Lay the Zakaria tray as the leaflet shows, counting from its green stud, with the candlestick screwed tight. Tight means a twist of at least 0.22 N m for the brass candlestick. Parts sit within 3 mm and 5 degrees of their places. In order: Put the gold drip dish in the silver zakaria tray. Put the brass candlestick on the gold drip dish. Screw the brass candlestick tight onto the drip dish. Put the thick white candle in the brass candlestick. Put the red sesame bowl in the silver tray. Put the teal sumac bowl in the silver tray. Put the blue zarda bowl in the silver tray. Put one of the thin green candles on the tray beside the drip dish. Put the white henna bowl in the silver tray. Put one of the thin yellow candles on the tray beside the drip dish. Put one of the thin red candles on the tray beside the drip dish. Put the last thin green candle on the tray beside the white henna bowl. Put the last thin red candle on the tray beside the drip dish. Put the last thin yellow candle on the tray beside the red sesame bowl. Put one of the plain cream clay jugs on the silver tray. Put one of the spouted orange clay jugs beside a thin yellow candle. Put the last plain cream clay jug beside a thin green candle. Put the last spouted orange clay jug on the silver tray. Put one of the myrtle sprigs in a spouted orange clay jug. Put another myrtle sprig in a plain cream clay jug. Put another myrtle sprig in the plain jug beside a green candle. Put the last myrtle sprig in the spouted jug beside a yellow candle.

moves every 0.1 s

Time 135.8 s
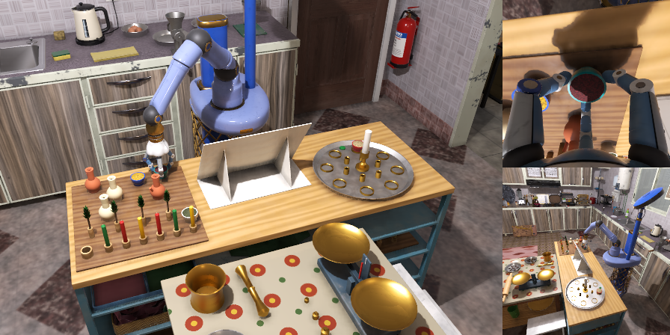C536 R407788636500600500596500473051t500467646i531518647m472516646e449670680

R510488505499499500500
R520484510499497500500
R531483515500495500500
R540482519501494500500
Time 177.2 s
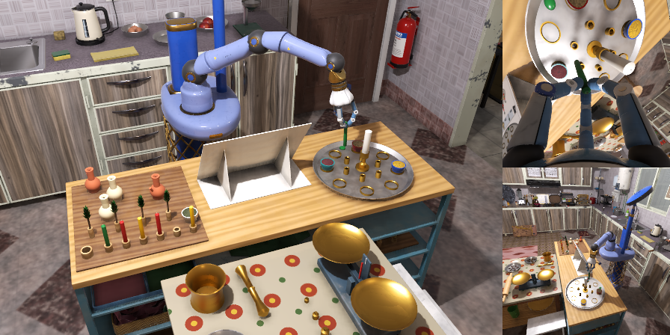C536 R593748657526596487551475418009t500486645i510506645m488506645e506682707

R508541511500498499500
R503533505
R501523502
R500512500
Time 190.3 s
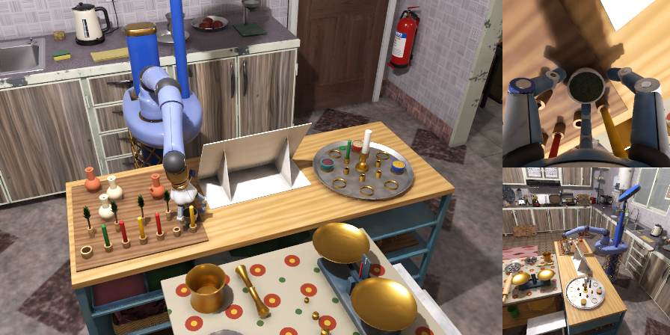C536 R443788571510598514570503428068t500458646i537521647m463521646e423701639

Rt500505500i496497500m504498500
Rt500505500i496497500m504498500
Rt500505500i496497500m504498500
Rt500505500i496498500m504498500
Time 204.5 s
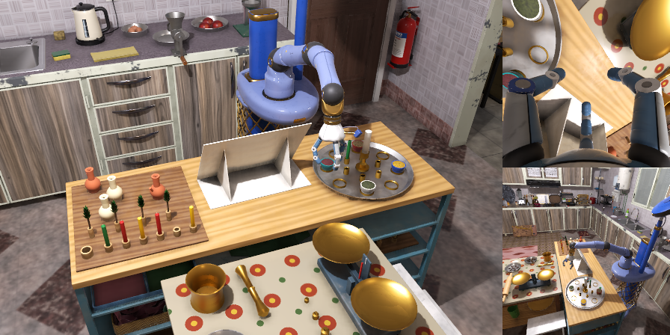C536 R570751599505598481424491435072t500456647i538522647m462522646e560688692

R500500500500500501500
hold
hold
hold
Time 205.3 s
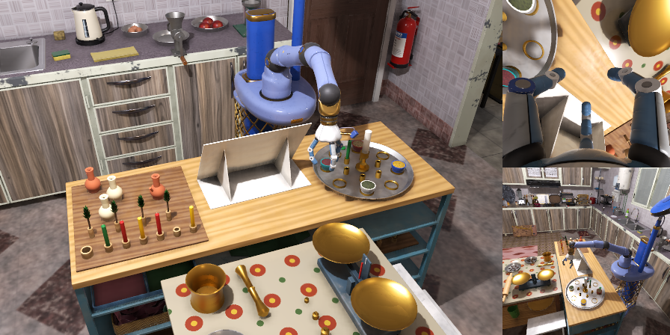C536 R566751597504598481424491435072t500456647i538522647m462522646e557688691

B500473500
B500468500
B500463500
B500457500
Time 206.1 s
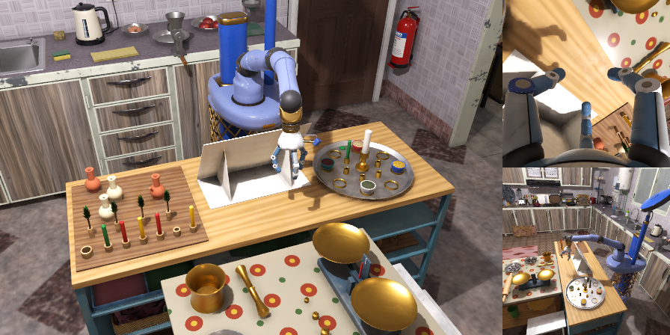C536 R530751585504598481424491435072t500456647i538522647m462522646e523688679

B500440500
B500438500
B500436500
B500436499
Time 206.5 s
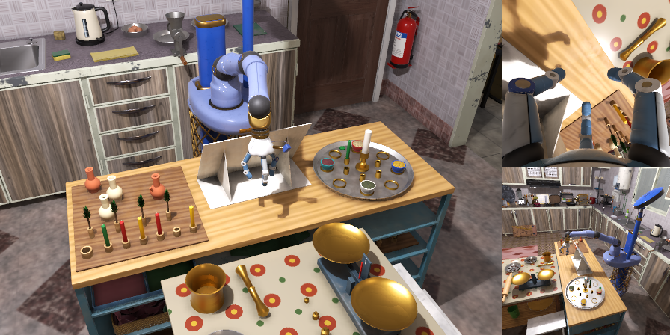C536 R504751576504598481424491435072t500456647i538522647m462522646e498688670

B500436499
B500437500
B501439500
B501440500
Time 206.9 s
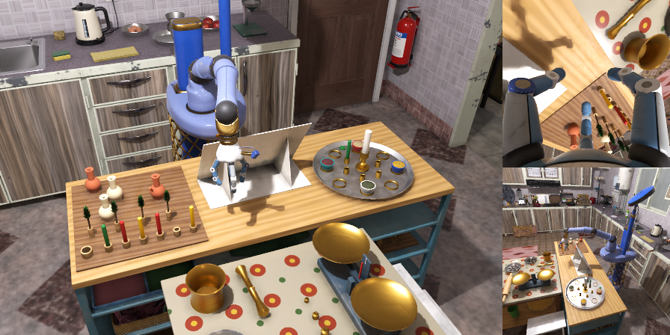C536 R479751566504598481424491436072t500456647i538522647m462522646e472688661

B500441500
B500446499
B500449499
B500453500
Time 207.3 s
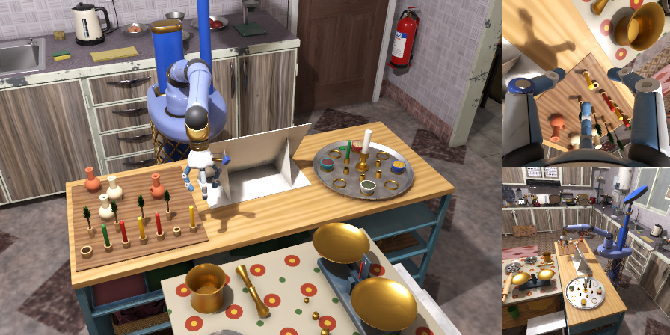C536 R457752558504598481424491436072t500456647i538522647m462522646e449688653

B500457500
B500462500
B500468500
B500474500
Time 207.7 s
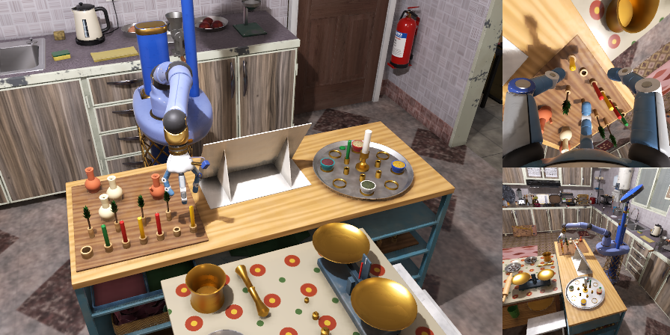C536 R442751553505598481424491436072t500456647i538522647m462522646e433688647

B500480500
B500485500
B500491499
hold
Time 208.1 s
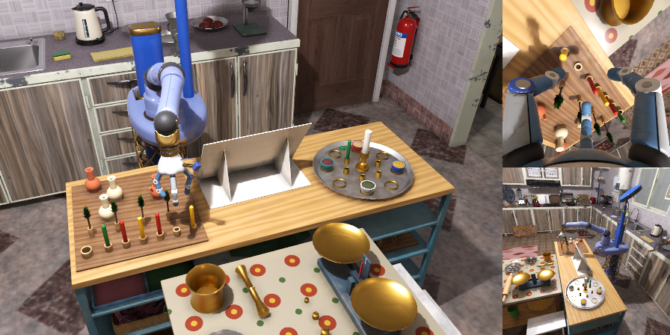C536 R436751551505598481424491436072t500456647i538522647m462522646e427688645

hold
hold
hold
R490500497499498501500t500502500i499499500m501499500
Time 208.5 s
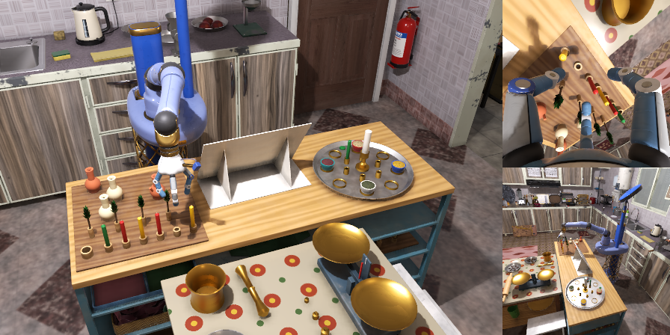C536 R436751551504598481424491435072t500456647i538522647m462522646e427688645

R479501494499496501500t500507500i494496500m506496500
R467502491499493502500t500512500i490494500m510494500
R460503489498491503500t500512500i490494500m510494500
R455506488497490503500t500512500i489494500m510494500
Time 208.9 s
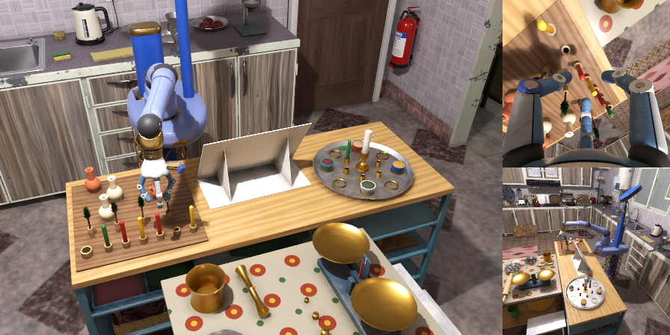C536 R421753547503598479432486428049t500469647i529517647m471516647e421689642

R454510488497490503500t500502500i498499500m502499500
R462515489498492503500t500504498i494496498m506497498
R473519492498495503500t500502500i498499500m502499500
R486517496t500504500i496498500m504498500
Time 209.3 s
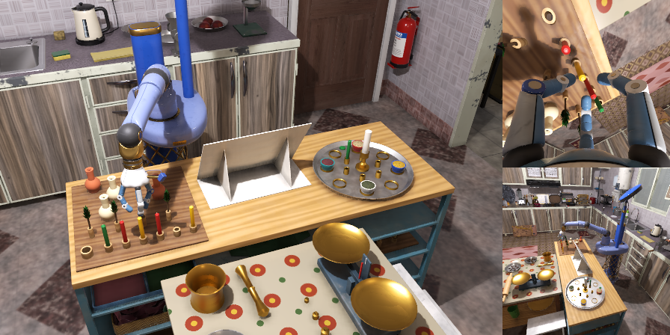C536 R406760543502597476441482422038t500474646i524514646m476514646e413692639

R496511499499499500500i497498501
R500506500t500501500i499499500m501500500
R500502500500500500500t500505499i494496498m506497498
Rt500501500i499499500m501499500
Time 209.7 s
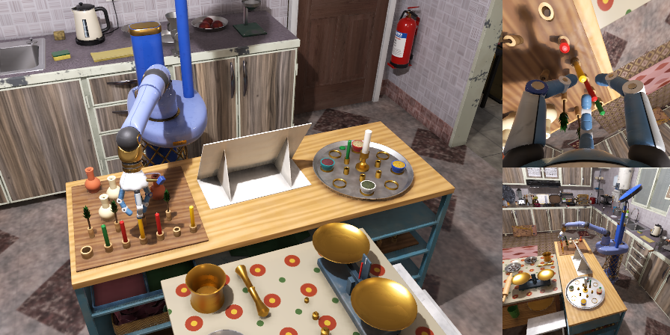C536 R406762543502597476441482421030t500477646i520511646m480512645e413692639

Rt500502499i496498499m503498499
Rt500498501i501501501m499500501
hold
R501501501i502501501
R501510501
R501518501
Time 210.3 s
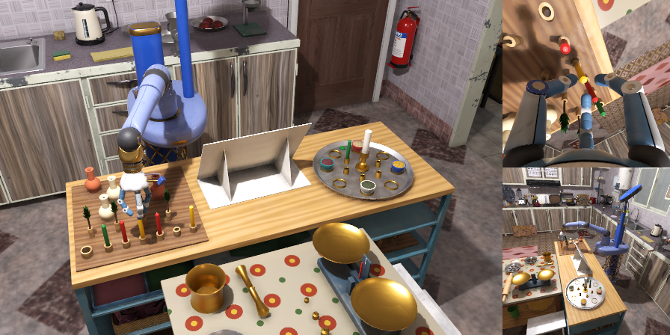C536 R406764543502597476441482421032t500476647i520512647m479512646e413692639

R501517500
R501511501
hold
R500500500
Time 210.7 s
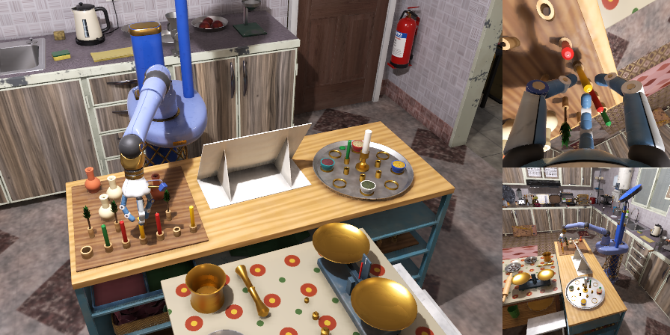C536 R407769543502597476441482421032t500476647i521512647m479512646e414694639

hold
R499500500
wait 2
Rt500506500i495497500m504498500
Rt500512500i490495500m509495500
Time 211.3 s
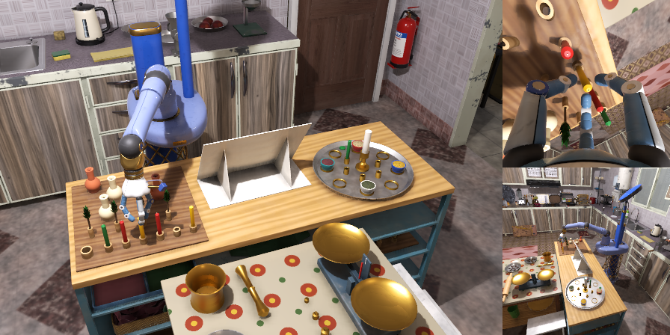C536 R406769543502597476441482421030t500477647i520511647m480511646e414694638

Rt500503499i496498499m503499499
Rt500506497i492495496m508496497
Rt500504500i497498500m503499500
Rt500503501m502499501
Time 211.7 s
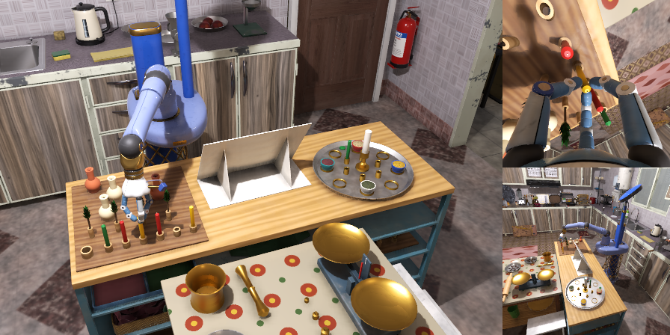C536 R406769543502597476441482421013t500485645i512507645m487508645e414694638

Rt500497501i501501501m497501501
Rt500500499i497499498m502498498
Rt500506497i491495495m509495496
Rt500510496i489494494m512493495
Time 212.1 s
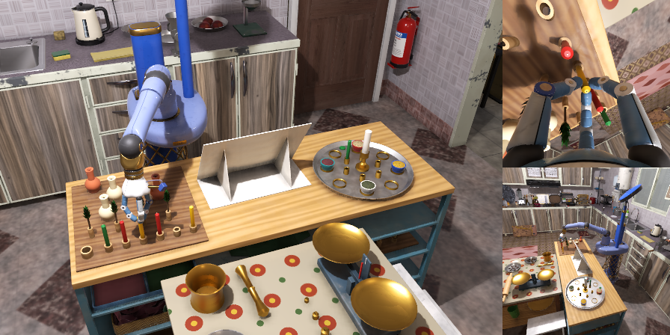C536 R406769543502597476441482421011t500486646i510506645m488507645e414694638

hold
hold
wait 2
R500493500
R501486500
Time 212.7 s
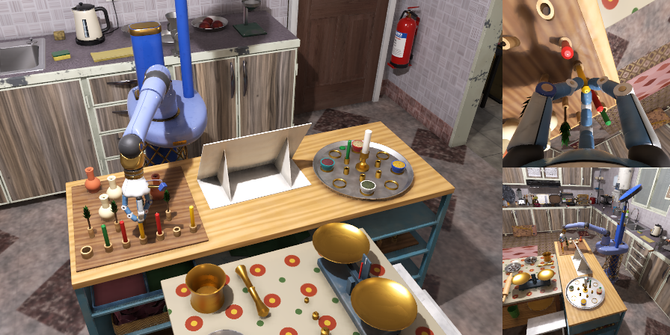C536 R406768543502597476441482421009t500487646i510506645m489507646e414693639

R503478503
R506472509
R513469520501499501500
R520468530502498501500
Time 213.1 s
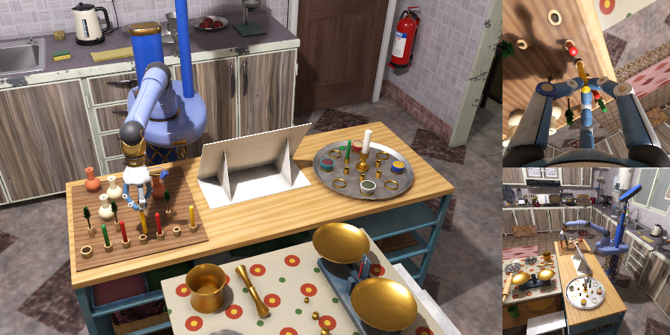C536 R409757547502597476442481421009t500487646i509506645m489507646e416685643

R526468534502498500500e521464529
R528469533502498500500e520469530
R531471531502498500500
R534472529502498501500
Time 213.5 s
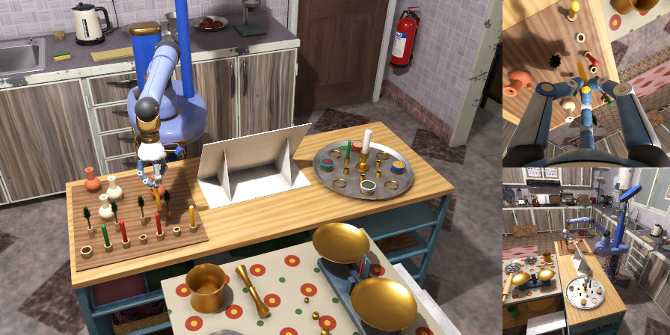C536 R421744561502597477444482419009t500487646i509506645m489507646e424670656

R537473526502498501500
R539475523502498500500
R541477519502498500500
R543478516502498500500
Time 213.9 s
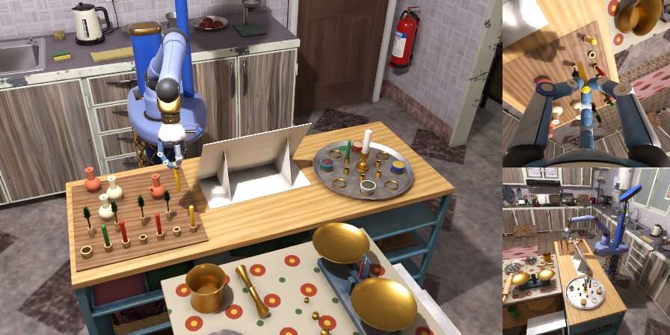C536 R438733571502598479447484417009t500487646i509506645m489507646e430664665

R545480512502498500500i492495496m510494494
R544483509
R536488505501499500500
R528492503501499500500
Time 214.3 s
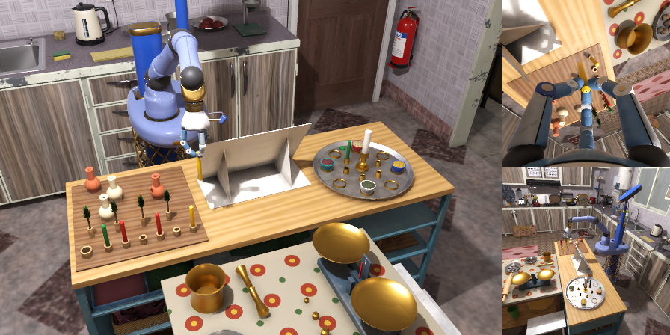C536 R456725575502598481449485416009t500487646i510505645m489507645e435667666

R514496501501499500500
hold
R500500500
hold
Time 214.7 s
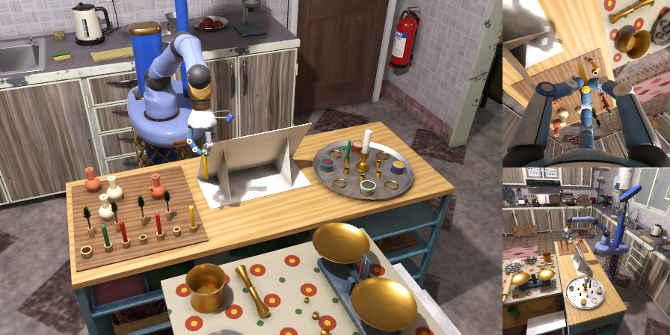C536 R460724575503598482449485415009t500487646i510505645m489507645e437668665

hold
B500502500
B500507500
B500513500
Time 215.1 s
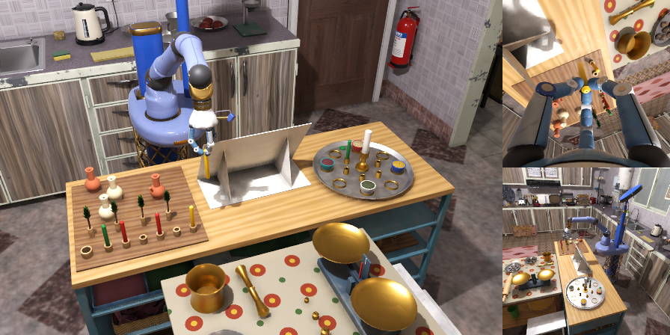C536 R462724576503598482449486415009t500487646i510505645m489507645e438668666

B500518500
B500522499
Rt500507497i491496496m510493494 B500527499
B500532499
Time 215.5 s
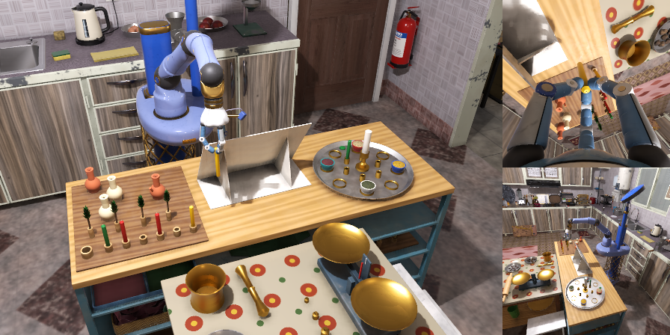C536 R472724579503598482449486415009t500486646i510505645m489506645e447668669

B500536499
B500540499
B500543499
B500547499
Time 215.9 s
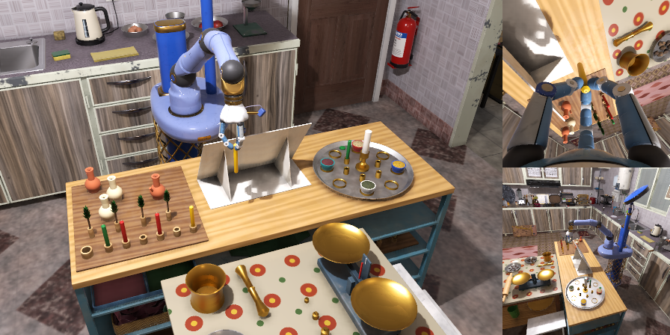C536 R488724585503598482449486415009t500486646i509505646m489506645e462668674

B500550499
B500551499
B500552499
B500555499
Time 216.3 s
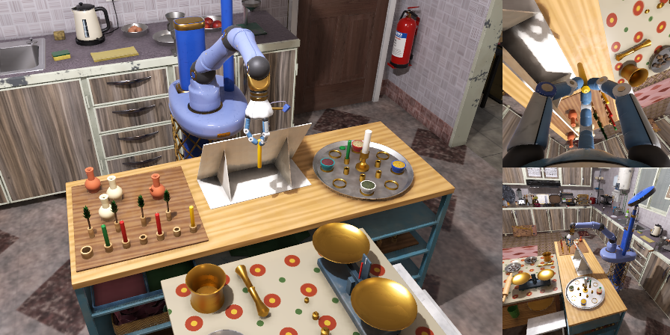C536 R509724592502598482449486415009t500486646i509505646m489506645e483668681

B500555499
B500556499
B500555499
B500555499
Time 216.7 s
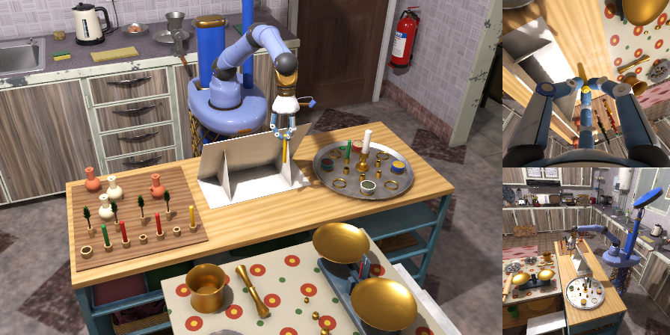C536 R531724600502598482448485416009t500486646i509505646m489506645e506668689

B500554499
B500552498
B500549499
B500547499
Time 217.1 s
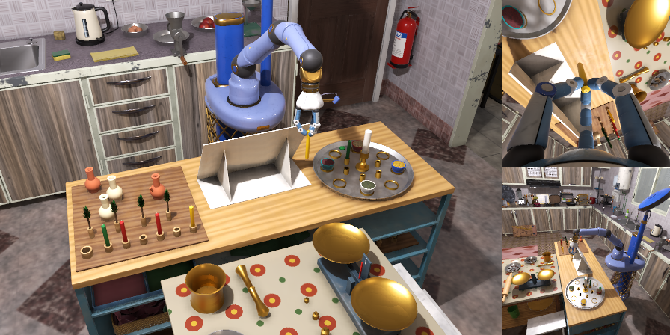C536 R552724607502598482448486416009t500486646i509505646m489506645e527668696

B500544499
B500540499
B500537499
B500533499
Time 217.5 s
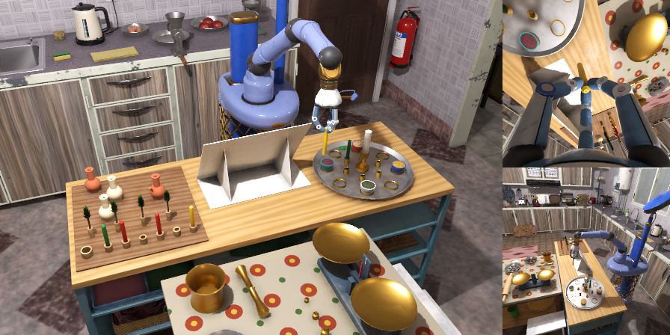C536 R567724612502598482448485416009t500486646i509505646m489506645e544668702

B500527500
B500523500
B500518500
B500513500
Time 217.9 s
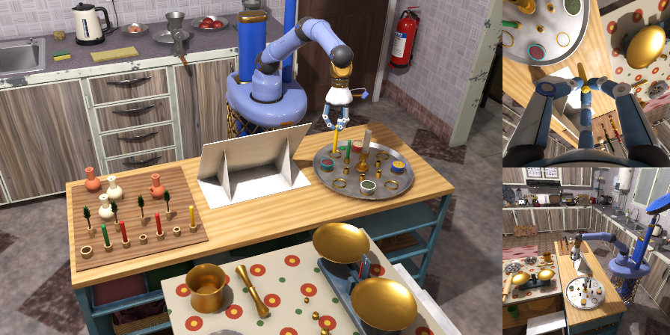C536 R576724615502598482448485416009t500486646i509505646m489506645e553668705

B500507500
hold
hold
hold
hold
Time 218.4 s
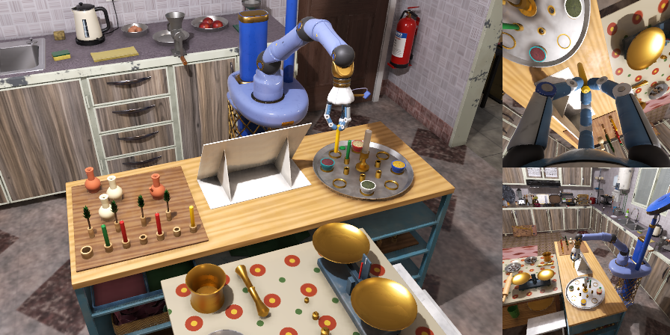C536 R577724615502598482448486416009t500486646i509505646m489506645e555668706

R507502503
R514504507500499500500
R524508511
R533510515501498500500
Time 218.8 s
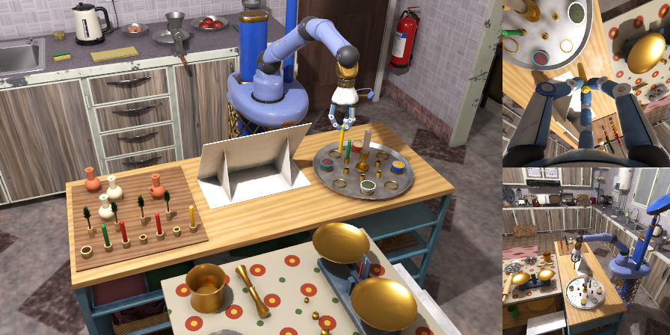C536 R583726618502598482449485415009t500486646i509505646m489506645e557668707

R541513518
R545516520501498500500
R544524520502497500500
R540531518
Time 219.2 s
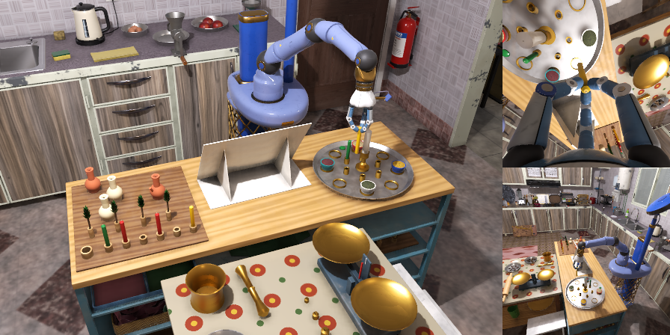C536 R601734626503599484452487413009t500486646i509505646m488506645e565672710

R538536517501498500500i492496496m511495494
R537537517501497500500
R533537515501497499500
R529536512501498499500
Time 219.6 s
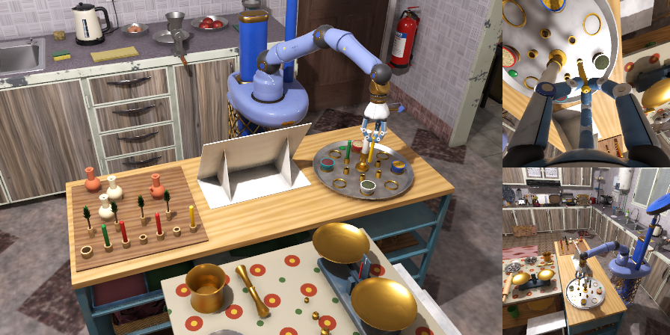C536 R617750633503599486455489412009t500486646i510506646m489506645e573679711

R519532508
R510526504500499500500
R504516502
R501507501
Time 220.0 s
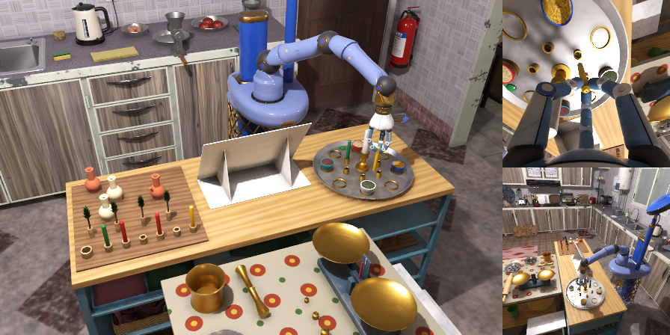C536 R623762635503599486456489411009t500486646i510506646m489507645e577684711

R500502501
hold
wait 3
R501500500
R503501501500500499500
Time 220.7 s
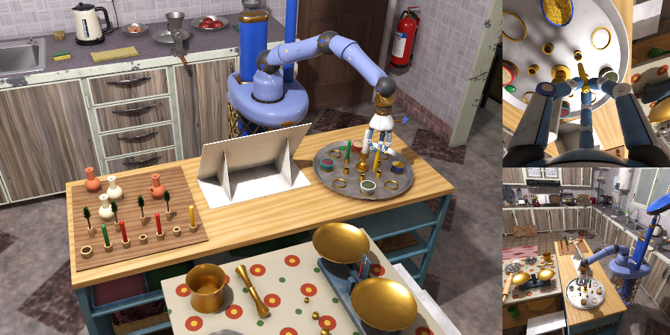C536 R623762635503599486456489411009t500486646i510506646m489507645e577684711

R504501501
R505500502
R506501502499500499500
R506501502
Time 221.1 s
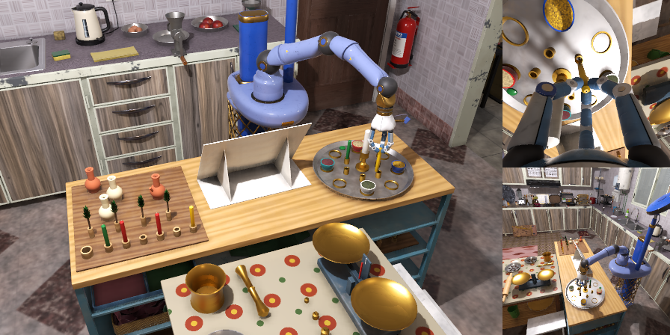C536 R626763636505599486456489411009t500486646i510506646m489507645e578685711

R505501501
R504501501500500499500
R503501501
R501501501
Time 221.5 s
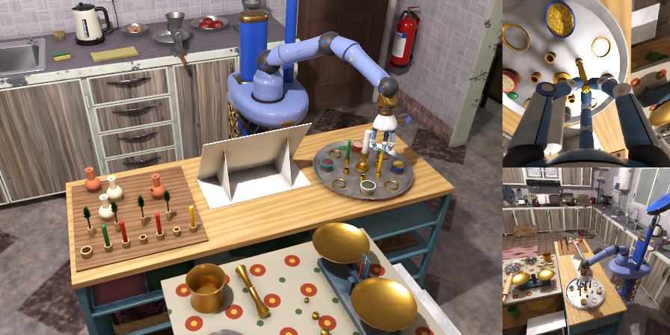C536 R628763637506599485456489411009t500486646i510506646m489507645e578685712

R500503500
R500504500
R500504500
R500505500
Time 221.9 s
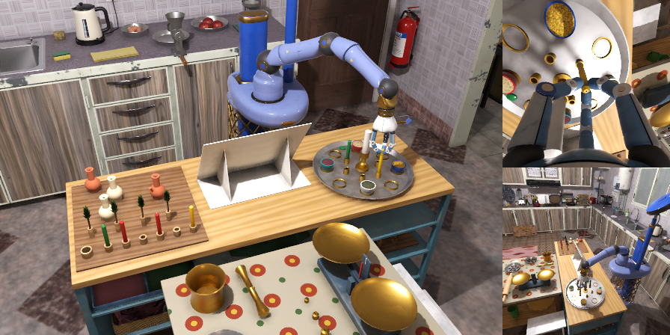C536 R628765637506599486456489411009t500486646i510506646m489507645e578686712

R499505499
R499505499
R500505500
R500505501
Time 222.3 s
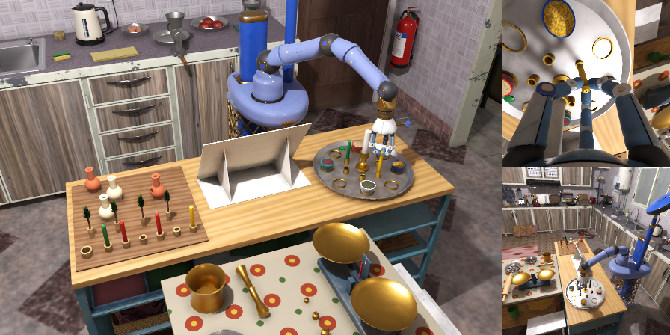C536 R628767636506599485456489411009t500486646i510506646m489507645e579687711

R500505501
R500504500
R500504500
R500505500
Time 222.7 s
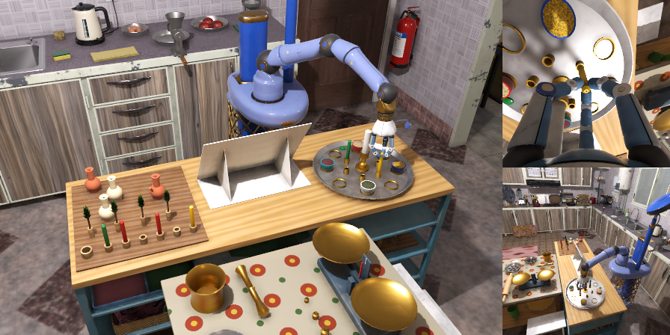C536 R628769637506599486456489411009t500486646i510506646m489507645e579687711

R500505500
R500505500
R500499500
hold
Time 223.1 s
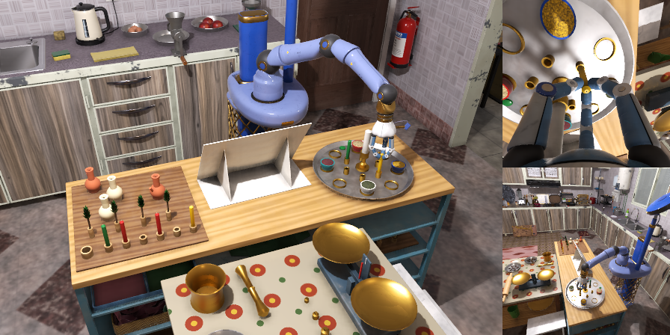C536 R628770637506599485456489411009t500487646i510506646m489507645e579688711

hold
R499500500
hold
hold
Rt500504498i495497497m505496497
